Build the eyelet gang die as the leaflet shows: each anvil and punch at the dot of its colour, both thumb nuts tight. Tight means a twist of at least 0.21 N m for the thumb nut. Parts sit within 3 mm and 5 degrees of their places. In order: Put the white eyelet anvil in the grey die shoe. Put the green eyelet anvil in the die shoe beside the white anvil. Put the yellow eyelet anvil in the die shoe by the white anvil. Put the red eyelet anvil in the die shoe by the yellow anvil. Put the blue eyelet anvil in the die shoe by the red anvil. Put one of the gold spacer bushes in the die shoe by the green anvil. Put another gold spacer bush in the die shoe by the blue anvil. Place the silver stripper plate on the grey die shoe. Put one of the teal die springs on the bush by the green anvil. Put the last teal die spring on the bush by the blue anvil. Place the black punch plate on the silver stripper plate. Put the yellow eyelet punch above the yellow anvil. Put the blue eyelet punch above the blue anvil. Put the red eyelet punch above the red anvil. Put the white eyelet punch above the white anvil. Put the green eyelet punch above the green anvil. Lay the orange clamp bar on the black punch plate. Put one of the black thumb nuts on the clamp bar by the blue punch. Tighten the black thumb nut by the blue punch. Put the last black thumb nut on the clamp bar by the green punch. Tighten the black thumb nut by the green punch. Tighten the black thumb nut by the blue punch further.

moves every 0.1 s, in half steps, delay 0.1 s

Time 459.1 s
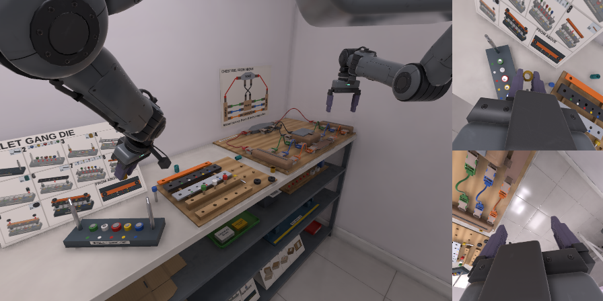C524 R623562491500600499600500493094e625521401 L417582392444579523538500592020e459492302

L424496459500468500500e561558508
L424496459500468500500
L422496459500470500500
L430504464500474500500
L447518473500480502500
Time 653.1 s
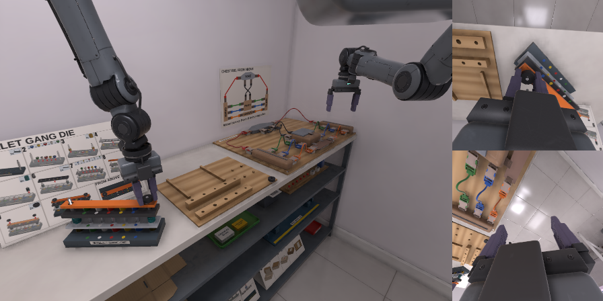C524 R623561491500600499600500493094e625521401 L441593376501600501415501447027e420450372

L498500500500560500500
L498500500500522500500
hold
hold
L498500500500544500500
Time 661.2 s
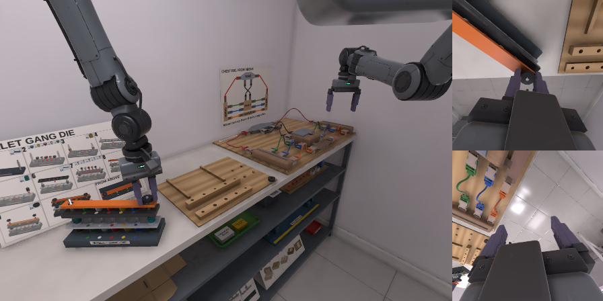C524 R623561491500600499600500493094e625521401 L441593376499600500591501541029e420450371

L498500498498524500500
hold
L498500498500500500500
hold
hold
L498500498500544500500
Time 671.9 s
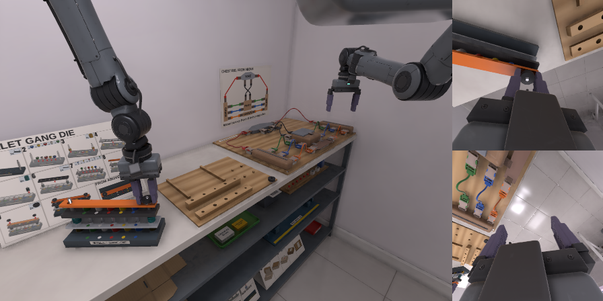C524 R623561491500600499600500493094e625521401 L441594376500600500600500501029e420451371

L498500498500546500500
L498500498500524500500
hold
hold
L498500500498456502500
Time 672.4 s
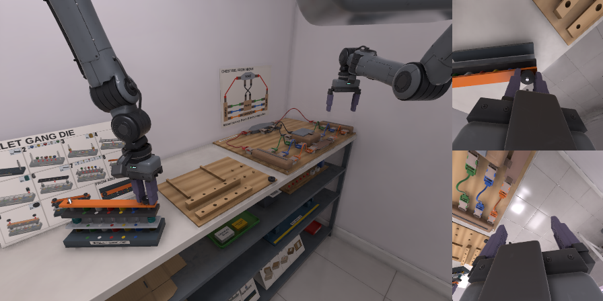C524 R623561491500600499600500493094e625521401 L441594376500600500596500471029e420451372

L498500500498410502500
L498498500500394500500
L500498498502394500500
L500498498500396500500
L500498498500400500500
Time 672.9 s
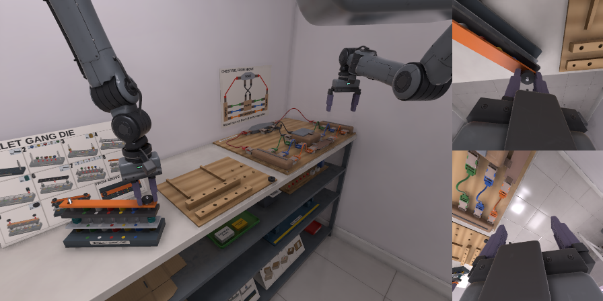C524 R623561491500600499600500493094e625521401 L441593376500600500586500551029e420451371

L500498500500420500500
L500500500500448500500
L500500500500474500500
hold
hold
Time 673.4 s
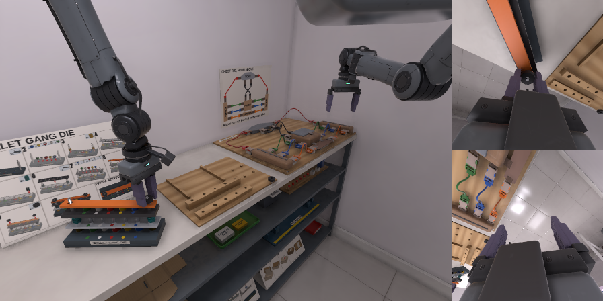C524 R623561491500600499600500493094e625521401 L441593376500600500548500588029e420451371

L500500500500500500510
hold
hold
hold
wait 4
L500500500500542500500
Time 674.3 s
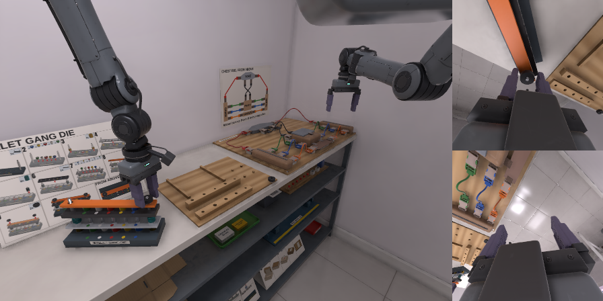C524 R623561491500600499600500493094e625521401 L441593376500600500548500588039e420451371

L500500500500586500500
L500500500500602500500
L500500500500602500500
L500498500500602500500
L500498500500602500500
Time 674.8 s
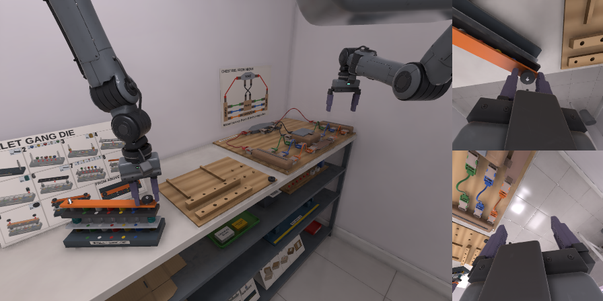C524 R623561491500600499600500493094e625521401 L441593376500600500596500526039e420451371

L500500500500602500500
L500500500500602500500
L500500502500602500500
L500500502500596500500
L500502500500574500500
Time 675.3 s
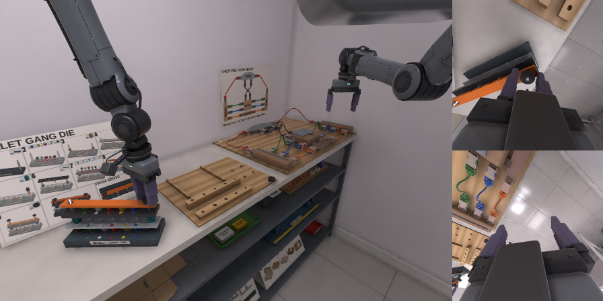C524 R623561491500600499600500493094e625521401 L441593376500600500577500436039e420450372

L500502498500550500500
L500500500500526500500
hold
hold
hold
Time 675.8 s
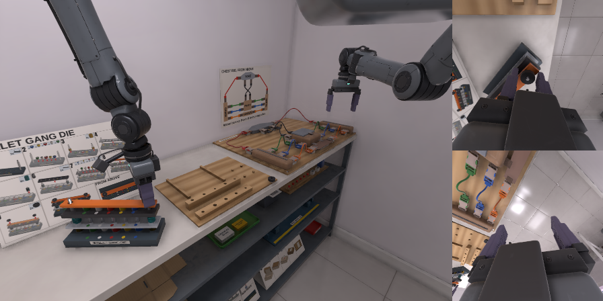C524 R623561491500600499600500493094e625521401 L441593376500600500552500415039e420450372

L500500500500500500497
hold
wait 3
L500500500500500500497
hold
L500500500500500500497
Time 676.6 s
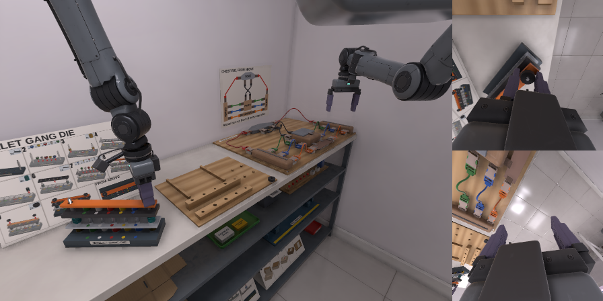C524 R623561491500600499600500493094e625521401 L441593376500600500552500415033e420450372

hold
L500500500500500502497
hold
L500500500500500500497
hold
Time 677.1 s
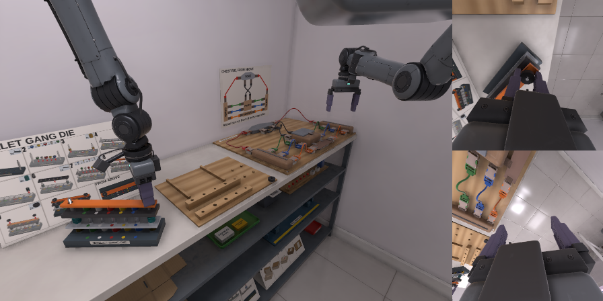C524 R623561491500600499600500493094e625521401 L441593376499600500552500415029e420451372

hold
L500500500500462500500
L500500500500422500500
L500500500500410500500
L500500500500408500500
L500500500500408500500
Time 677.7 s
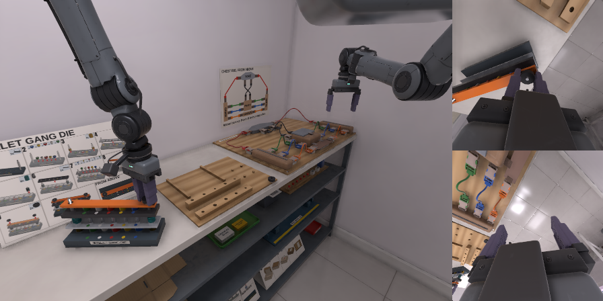C524 R623561491500600499600500493094e625521401 L441593376499600500589500454029e420451372

L500500500500408500500
L500500500500408500500
L500500502500408500500
L500500500500408500500
L500500500500412500500
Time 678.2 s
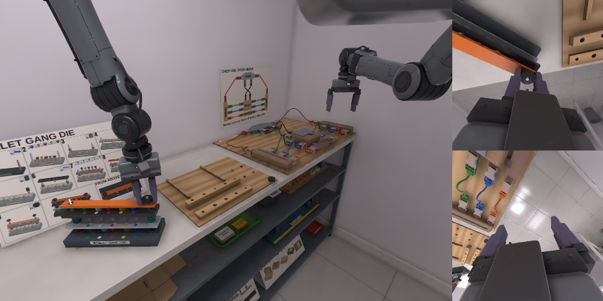C524 R623561491500600499600500493094e625521401 L441593375500600499592500539029e420451371

L500500500500432500500
L500500500500454500500
L500500500500478500500
L500500500500494500500
hold
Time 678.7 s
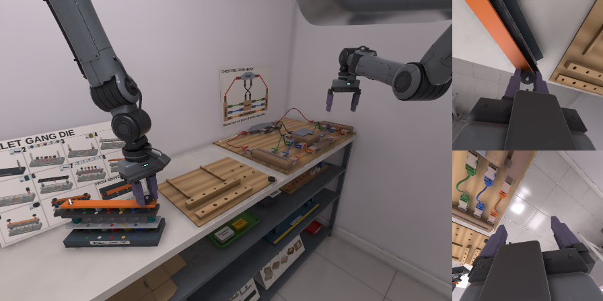C524 R623561491500600499600500493094e625521401 L441593375500600499565500576029e420450371

hold
L500500500500500500515
hold
hold
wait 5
L502480500
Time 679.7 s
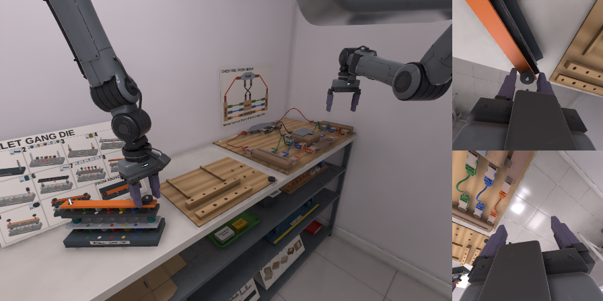C524 R623561491500600499600500493094e625521401 L441593375500600499565500576044e420450371

L506462503
L524460518
L549468533
L566482544500502500500
L571496550500504502500
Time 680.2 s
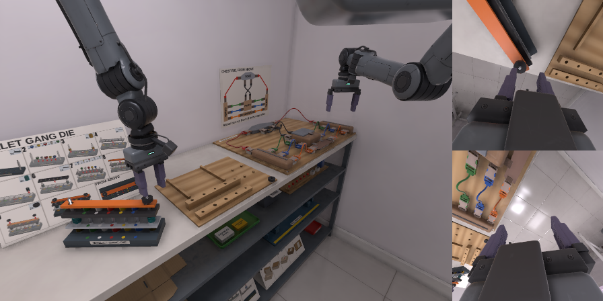C524 R623561491500600499600500493094e625521401 L447586379500600499565500576044e420444373

L575506549500506500500
L573512549500510500500
L571516548500512500500
L573518547500512500500
L571518550500512500500
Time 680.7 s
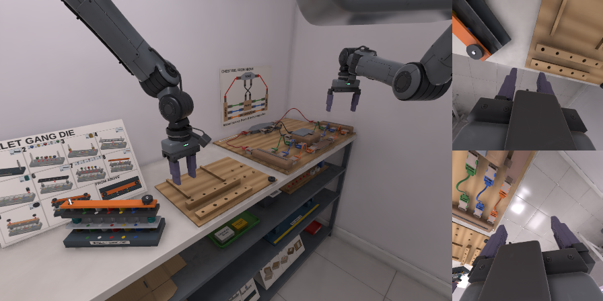C524 R623561491500600499600500493094e625521401 L467587393500600499571501571044e420460372

L571518552500512500500
L571518550500510500500
L573518547500512500500
L573518549500512500500
L573516551500512500500
